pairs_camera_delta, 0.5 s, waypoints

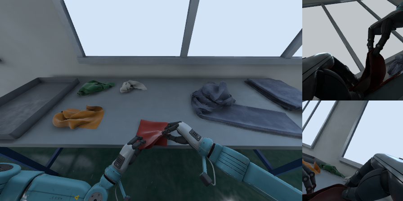R 62 140 427, -68 26 69, -32 -95 5, 0, tips 16 39 126, 21 52 126, 3 49 126. L -40 198 458, 55 -11 83, -16 96 23, 9, tips 16 -34 124, 21 -57 126, 4 -58 126. Base. Head 0 40. Camera 467, 0 -77 -64

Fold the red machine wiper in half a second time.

R: position x=+2 y=-4 z=+4 rotation rx=-0.9 ry=+2.1 rz=+0.6 grip=+1 thumb thumb_x=+2 thumb_y=+34 thumb_z=-16 index index_x=-2 index_y=-21 index_z=-10 middle middle_x=+1 middle_y=-12 middle_z=-7 | L: position x=-8 y=-36 z=-4 rotation rx=-10.1 ry=+3.4 rz=+6.4 grip=-9 thumb thumb_x=-1 thumb_y=-8 thumb_z=+0 index index_x=+0 index_y=+11 index_z=-1 middle middle_x=+0 middle_y=+11 middle_z=+0 | base forward=+0 left=+0 turn_left=+0.0
